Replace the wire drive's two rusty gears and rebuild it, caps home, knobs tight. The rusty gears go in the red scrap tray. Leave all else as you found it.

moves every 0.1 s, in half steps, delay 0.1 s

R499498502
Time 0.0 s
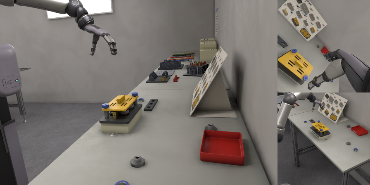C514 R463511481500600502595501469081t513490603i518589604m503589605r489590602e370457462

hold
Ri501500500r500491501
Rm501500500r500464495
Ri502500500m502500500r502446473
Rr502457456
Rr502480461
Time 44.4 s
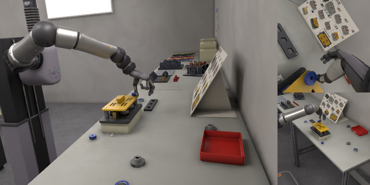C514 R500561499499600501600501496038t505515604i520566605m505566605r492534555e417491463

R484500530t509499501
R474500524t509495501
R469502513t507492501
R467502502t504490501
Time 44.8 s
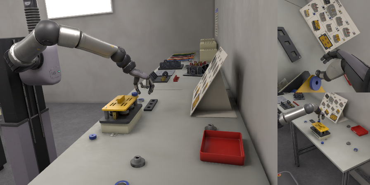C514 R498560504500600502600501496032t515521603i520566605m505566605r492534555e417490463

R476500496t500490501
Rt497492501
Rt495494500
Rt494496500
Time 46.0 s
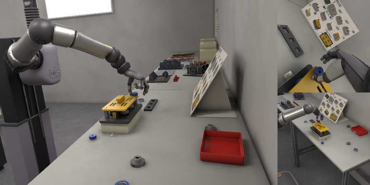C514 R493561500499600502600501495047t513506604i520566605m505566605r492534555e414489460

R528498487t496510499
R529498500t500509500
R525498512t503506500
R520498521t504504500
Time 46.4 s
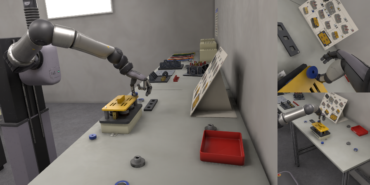C514 R498561498499600502600501496039t506515604i520566605m505566605r492534555e415490461

R513498528t505501500e516508516
R502498533t506499501
R490498532t507496501
R479498527t506494501
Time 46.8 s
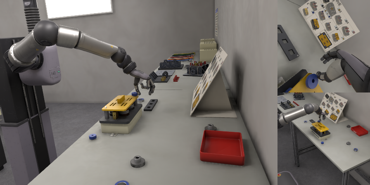C514 R500560501499600502600501496033t509520603i520566605m505566605r492534555e417491463

R470500519t505492501
R467500506t503490501
R470500491t500490501
R476500482t498491501
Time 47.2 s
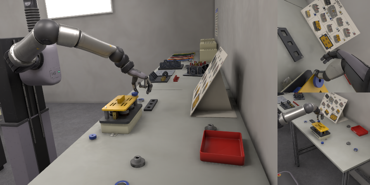C514 R497560505499600502600501496036t517517604i520566605m505566605r492534555e417489463

R484500474t496492501
R496500471t494495500
R507500471t492498500
R518500473t491502499
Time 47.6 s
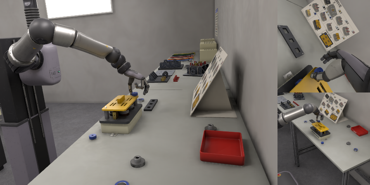C514 R494560501499600502600501496048t518505605i520566605m505566605r492534555e414489460

R526500484t491506499
R532500495t493511499
R530498509t497513500
R525498520t502514500
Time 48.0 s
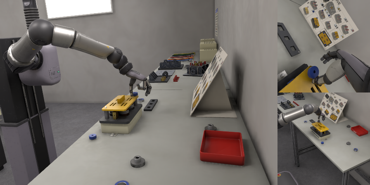C514 R497561498499600501600501495049t506504603i520566605m505566605r492534555e415490462

R515498527t506512500
R504498534t508510500
R490498532t509504501
R479498527t508499501e498498499
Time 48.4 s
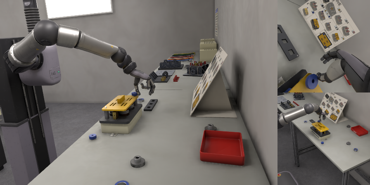C514 R500560501499600502600501496034t507519603i520566605m505566605r492534555e417490464

R473498515t506496501
R471498504t503494501
R472498491t500492501
R476498482t497492501
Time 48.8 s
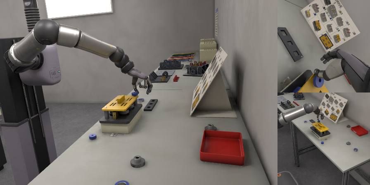C514 R496560504500600502600501496034t518519604i520566605m505566605r492534555e416489463

R473500479t495491501
R464500485t492492500
R464500493t492494500
Rt493498499
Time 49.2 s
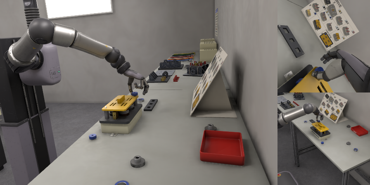C514 R493560502499600502600501495042t517511605i520566605m505566605r492534555e414489460

Rt498501500
Rt501503500
hold
Rt501502500
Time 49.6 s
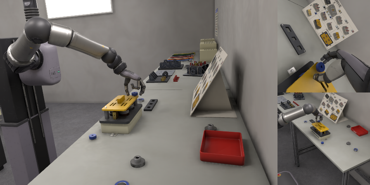C514 R490560501500600502600501496043t511510604i520566605m505566605r492534555e412488459

R499498504
R507498519
R514498529
R524500521
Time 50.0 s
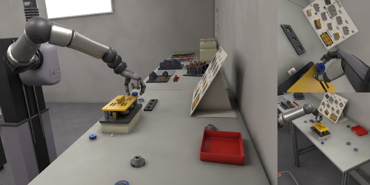C514 R491560503499600502600501496041t512512605i520566605m505566605r492534555e413488461

R528500502
R518500483
R508498474
R504498469
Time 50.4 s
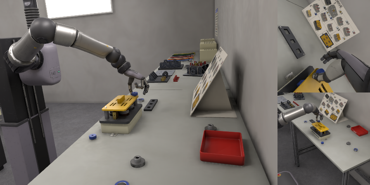C514 R494560503499600502600501496044t515509605i520566605m505566605r492534555e415488462

R508498467t496504500
R517500471t493507500
R526498479t492511499
R532500492t493515499e513514506
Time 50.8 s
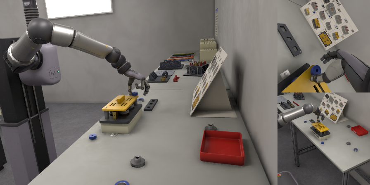C514 R495560499499600502600501495051t514502605i520566605m505566605r492534555e414489461

R533500505t498516499
R525500520t503513499
R515500527t504505500
R503498531t504499501
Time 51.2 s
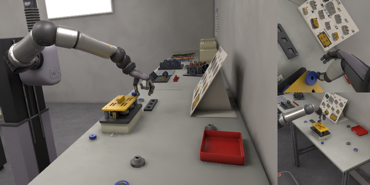C514 R500560499499600502600501496034t509519603i520566605m505566605r492534555e416491462

R493498529t504495501
R483498525t504493501
R475498519t503492501
R470498509t502490501
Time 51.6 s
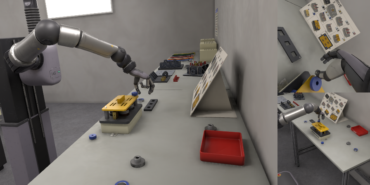C514 R499560504499600502600501496034t515519604i520566605m505566605r492534555e418490464

R469498496t500490501
R472500484t498491500
R478500475t496493500
R490500469t494494500
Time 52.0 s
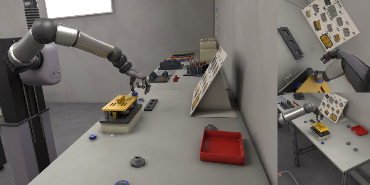C514 R494560503500600502600501496043t519510605i520566605m505566605r492534555e415488462

R501500467t492497500
R513500470t491501499
R523500477t491505499
R528498490t493509499
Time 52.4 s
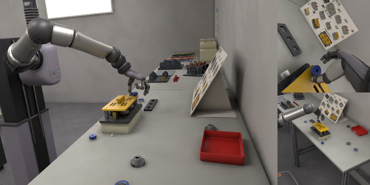C514 R495560498499600502600501495051t511502604i520566605m505566605r492534555e414489461

R529498503t497511500
R525498517t501511500
R516498526t504509500e517508514
R506498531t505505500
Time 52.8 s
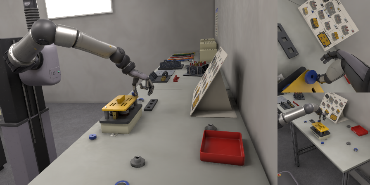C514 R499560499499600502600501496040t506513604i520566605m505566605r492534555e416490462

R496498531t506502501
R485498529t507498501
R476498525t507494502
R469500513t506491502
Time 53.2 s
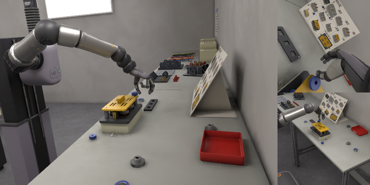C514 R499560504500600502600501496032t513521603i520566605m505566605r492534555e417489464

R466500501t503490501
R470500487t500490501
R478500478t497492500
R489500471t495493500
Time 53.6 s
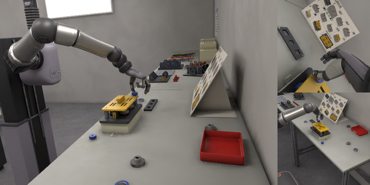C514 R494560503500600502600501496041t520512605i520566605m505566605r492534555e415488462

R498500467t492496500
R510498471t491499500
R521498476t490503499
R528500487t492508499
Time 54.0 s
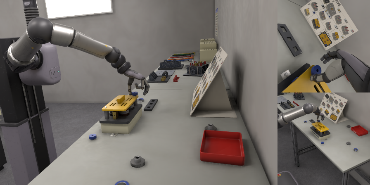C514 R495560499499600502600501495051t513502605i520566605m505566605r492534555e414489460

R532500500t495511499
R528500512t499512500
R523498523t503511500
R511500529t505508500
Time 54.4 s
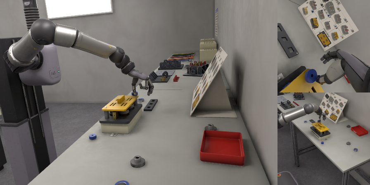C514 R500560499499600501600501496040t506513604i520566605m505566605r492534555e416490463

R500498532t506504500e511502512
R487498530t506500501e502500504
R477498523t506496501
R469500513t505493502
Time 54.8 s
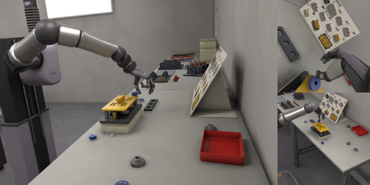C514 R499560503499600502600501496032t512521603i520566605m505566605r492534555e418489464

R466500504t503490501
R470500491t501489501
R475500480t497488501
R484500470t495489501
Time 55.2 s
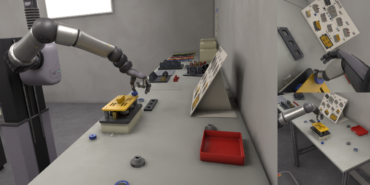C514 R495560504499600502600501496037t519516604i520566605m505566605r492534555e416488463

R492500466t492492500
R486500464t490496500
R479500471t489501499
R472500498t493504499
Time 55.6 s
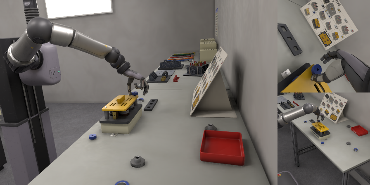C514 R493560498499600502600501495047t511506605i520566605m505566605r492534555e412488459

R473498523500506500500t500506500
R482498531500542500500t503505500e518490524
R491496520500584500500e539488550
R498498511500616500500t502502500e554488570
